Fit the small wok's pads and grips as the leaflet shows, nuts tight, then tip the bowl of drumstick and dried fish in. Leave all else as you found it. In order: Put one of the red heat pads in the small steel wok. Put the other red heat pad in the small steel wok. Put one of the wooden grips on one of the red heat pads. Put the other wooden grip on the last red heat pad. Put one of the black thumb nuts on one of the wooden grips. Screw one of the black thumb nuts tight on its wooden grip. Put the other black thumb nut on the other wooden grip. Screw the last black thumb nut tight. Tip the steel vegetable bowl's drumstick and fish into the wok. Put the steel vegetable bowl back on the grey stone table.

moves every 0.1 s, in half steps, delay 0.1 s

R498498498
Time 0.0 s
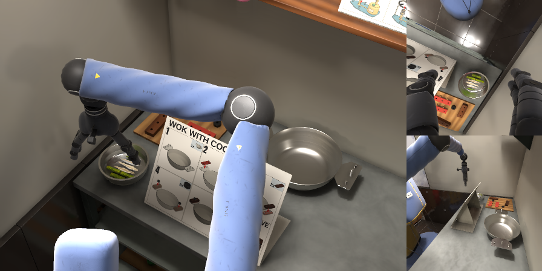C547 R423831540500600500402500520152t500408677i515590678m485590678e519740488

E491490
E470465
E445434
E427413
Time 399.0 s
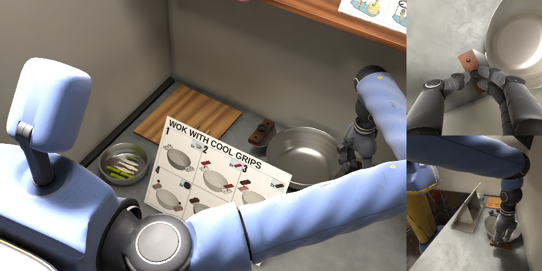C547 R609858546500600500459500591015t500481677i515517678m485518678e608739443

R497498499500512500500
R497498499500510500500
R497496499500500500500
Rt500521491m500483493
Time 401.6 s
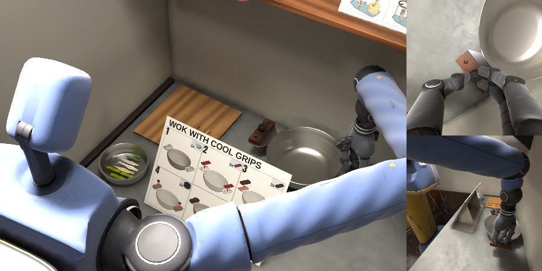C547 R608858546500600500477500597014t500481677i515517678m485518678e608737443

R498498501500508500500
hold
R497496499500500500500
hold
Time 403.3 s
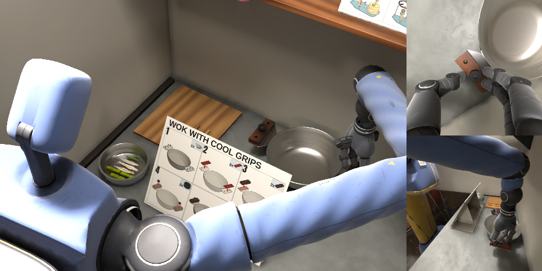C547 R609858546500600500478500598037t500469677i515529678m485529678e608737443

hold
Ri500499500
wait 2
R497484499
R496472500500498500500
R491462500502496499500
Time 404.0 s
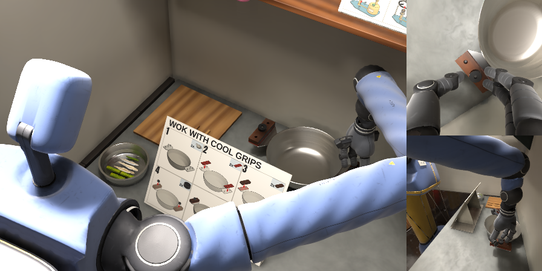C547 R608857546500600500478500598041t500468677i515531678m485531678e608737443

R488460502502492499500t500495500i500504500m500505500
R483470507500480500500t500487500i500513500m500513500
R476484511498468501500t500480500i500521500m500521500
R473494513500464500500t500475500i500525500m500525500e492490523
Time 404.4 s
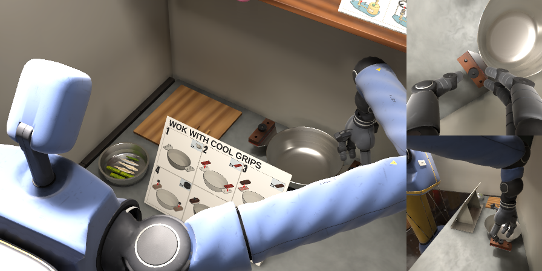C547 R606850547500600501470499595050t500462677i515535678m485535678e608733442

R473496513500464500500t500474500i500527500m500527500
R471494514500466500500t500475500i500526500m500526500
R471494514500466500500t500473500i500527500m500525500
R471496514500464500500t500477500i500519501m500518501
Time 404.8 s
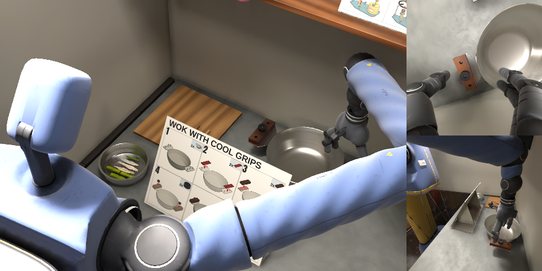C547 R600850550500600500442500582122t500427677i515571679m485571679e606731447

R471496514500464500500t500489500i500511500
R471496514500464500500t500495499i500507499m500508499
R471496514500464500500t500497499i500504499m500505499e490490524
R471496514500466500500t500497499
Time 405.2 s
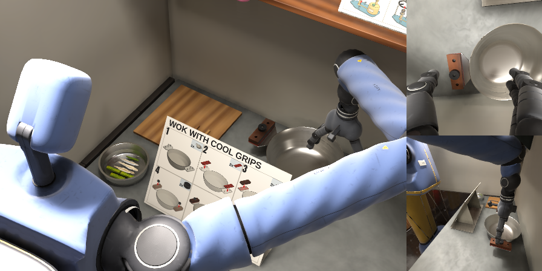C547 R594850554500600500422500562152t500410677i515589678m485588679e604729452

R472494515500466500500
R472494515500464500500
R471494514502464499500
R471494514502464499500
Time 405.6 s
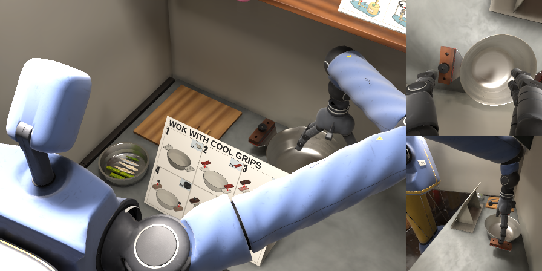C547 R589849557500600500409500542152t500408676i515590678m485590678e603727455

R471494514500466500500
R469496515500466500500e487490526
R469498515500464500500
R468496516500464500500
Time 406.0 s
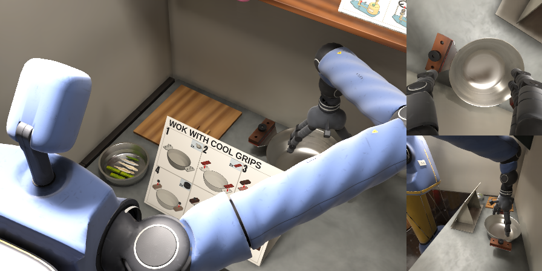C547 R584849560500600500401500516152t500408676i515590678m485590678e600725459

R465496515500466500500
R463496516500466500500
R461498517500464500500
R463498516500464500500
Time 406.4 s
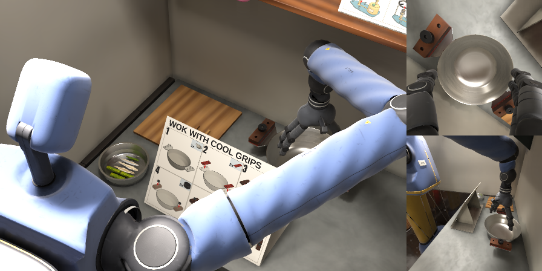C547 R575849565500600500401500485152t500408676i515590678m485590678e597723466

R463496516500464500500e483490528
R463496516500464500500
R463496516500466500500
R463498516500466500500
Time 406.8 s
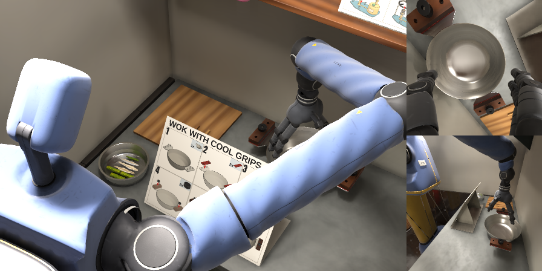C547 R569849568500600499408500461152t500408676i515590678m485590678e594720471

R461498517500464500500
R462496519502464499500
R464496518502466499500
R464498513500466500500e481492527
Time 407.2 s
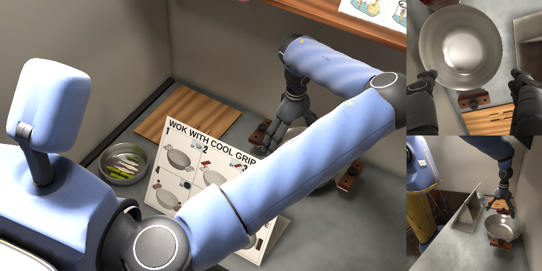C547 R560849573501600500424500435152t500408676i515590678m485590678e589718478

R464498513500464500500e479490528
R463496516500464500500e480494527
R463494516500464500500e481496527
R463494516500466500500e480492525
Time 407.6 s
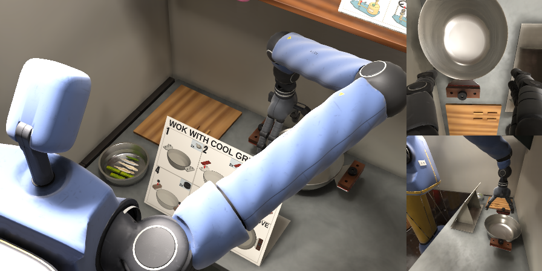C547 R554849576501600500442500419152t500408676i515590678m485590678e586716482

R461496517500466500500
R459498520500464500500
R457500521500464500500
R457500521500464500500
